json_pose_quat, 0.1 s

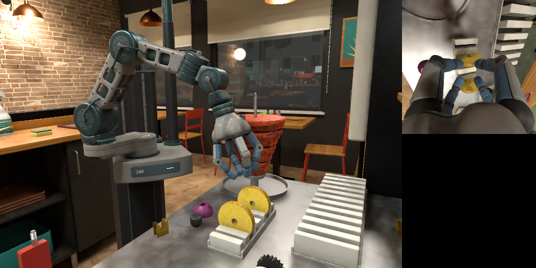R 485 236 144, 27 21 -94, 96 -14 24, 41, tips 0 -30 158, 30 0 157, 0 30 158, -30 0 158. Base. Camera 1122 -96 382, -93 31 -19, 32 95 -3
{"arm": {"position": [0.485, 0.236, 0.144], "rotation": [0.011, 0.736, 0.655, 0.172], "gripper": 0.041, "thumb": [0.000, -0.030, 0.158], "index": [0.030, 0.000, 0.157], "middle": [0.000, 0.030, 0.158], "ring": [-0.030, 0.000, 0.158]}, "base": [0.000, 0.000, 0.000]}

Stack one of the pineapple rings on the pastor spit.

{"arm": {"position": [0.488, 0.237, 0.135], "middle": [0.000, 0.031, 0.158], "ring": [-0.031, 0.000, 0.158]}}
